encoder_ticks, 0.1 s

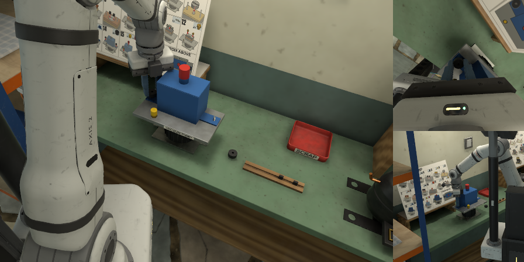R joints -77 18 111 0 52 147, 167 459 130, 0 0 -100, 94 33 0, 24. Torso joints 455. Base. Camera 206 -188 648, 11 68 -72, 99 -8 8
1174,2251,3307,2051,2635,3723,24,455,0,0,2048

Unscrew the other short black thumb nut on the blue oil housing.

1174,2252,3307,2051,2635,3739,19,455,0,0,2048
